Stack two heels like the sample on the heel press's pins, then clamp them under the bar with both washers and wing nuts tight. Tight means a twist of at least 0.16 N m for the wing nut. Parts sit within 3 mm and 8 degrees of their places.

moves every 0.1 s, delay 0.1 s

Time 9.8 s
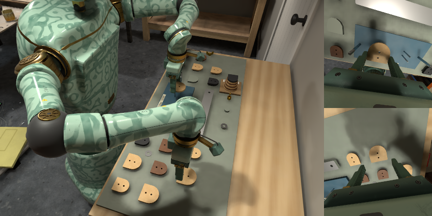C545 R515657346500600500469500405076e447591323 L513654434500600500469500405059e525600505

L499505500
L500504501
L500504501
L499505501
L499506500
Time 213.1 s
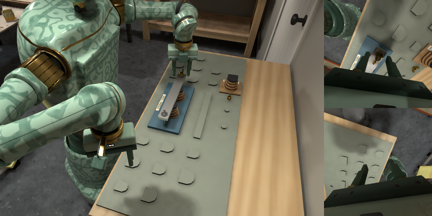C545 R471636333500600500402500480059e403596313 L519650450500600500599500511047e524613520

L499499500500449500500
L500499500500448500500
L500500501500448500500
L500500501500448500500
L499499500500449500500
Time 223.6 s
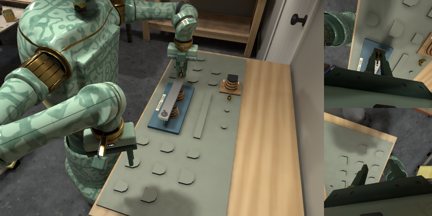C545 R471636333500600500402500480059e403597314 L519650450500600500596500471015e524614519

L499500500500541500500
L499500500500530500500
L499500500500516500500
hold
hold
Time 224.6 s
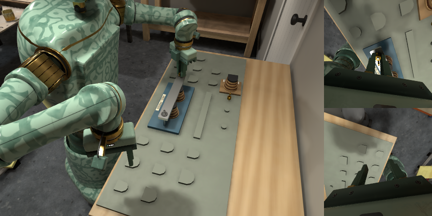C545 R471636333500600500402500480059e403597314 L520650450500600500558500418014e523620517

hold
L500500500500498500500
L500500500500489500500
L499500500500478500500
L499499501500464499500e501491504
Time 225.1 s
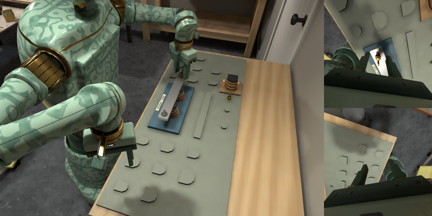C545 R471636333500600500402500480059e403597313 L519650450499600500563501423047e523620518

L499499501500454499500
L500499500500449500500
L500499500500448500500
L500499500500448500500
L500499500500448500500
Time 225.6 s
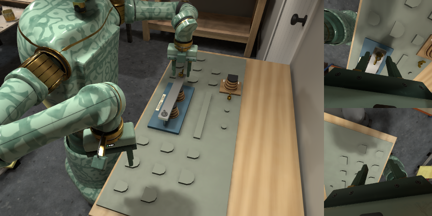C545 R471636333500600500402500480059e403597313 L519650450500600500600500494047e524612520

L500499501500448500500
L500499501500448500500
L499500501500448500500e499486503
L499500500500448500500
L499499500500449500500
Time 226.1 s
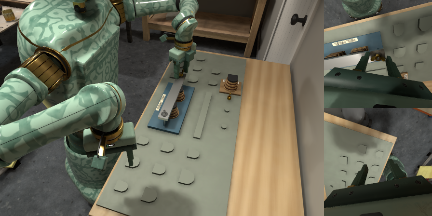C545 R471636333500600500402500480059e403597313 L519650450499600500561500579047e524602522

L499498500500449500500
L499499500500448500500
L500500500500448500500
L500500500500448500500
L500499500500450500500
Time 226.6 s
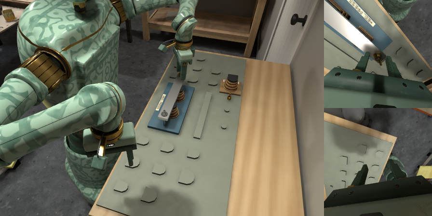C545 R471636333500600500402500480059e403597313 L518650450500600500470500595047e522593522

L499499500500459500500
L499499501500470500500
L499500501500484500500
hold
hold
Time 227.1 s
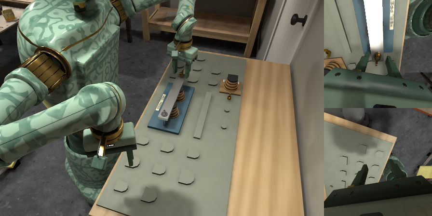C545 R471636333500600500402500480059e403597313 L518650449500600499418500557047e521586522

L500499500500500500461
hold
hold
hold
hold
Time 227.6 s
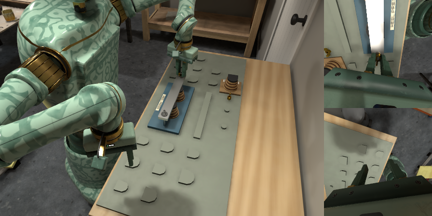C545 R471636333500600500402500480059e403597313 L518650449500600499418501557015e521586522

hold
L499500501500511500500
L499500500500524500500
L499500500500537500500
L499500500500546500500
L499499500500551500500
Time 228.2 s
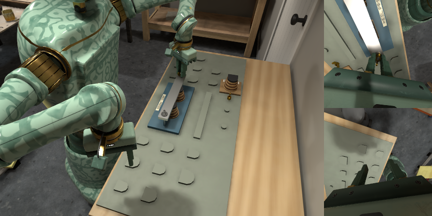C545 R471636333500600500402500480059e403597313 L518650450500600500447500585015e522589522

L499499500500553500500
L500500500500553500500
L500500500500552500500
L500500500499552500500
L499500500499552500500
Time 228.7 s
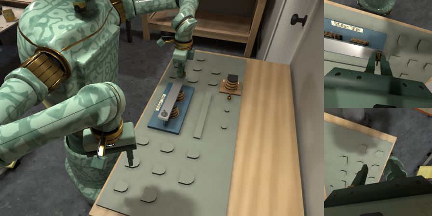C545 R471636333500600500402500480059e403597313 L518650450500600500540500592015e523598522

L500500500500552500500
L500500500500552500500
L500500499499552500500
L499500499499552500500
L499500499499552500500
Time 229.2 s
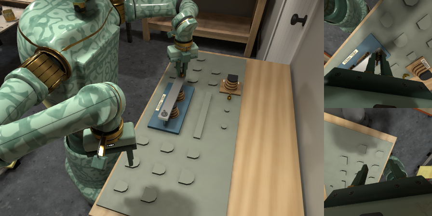C545 R471636333500600500402500480059e403597313 L519650451500600500598500519015e524608521

L499500499499552500500e499522495
L499500500499552500500e498523494
L499500500500551500500e498521494
L499500499500542500500
L499500499499530500500
